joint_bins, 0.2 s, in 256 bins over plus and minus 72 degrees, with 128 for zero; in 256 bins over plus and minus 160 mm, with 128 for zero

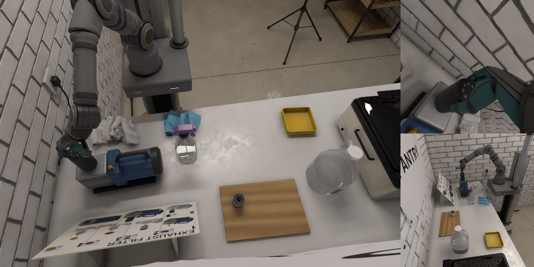R joints 31 31 20 92 -53 65 108, 488 -222 227, 0 0 -100, -9 -100 0, 50, tips 15 5 105, 18 68 105, 3 67 105. Torso joints 594. Base. Camera 879 139 923, -51 6 -86, 14 99 -2

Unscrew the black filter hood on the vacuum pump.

144 117 136 145 123 96 96 111 128 128 128 128 128 128 128 128 128 128 128 128 128
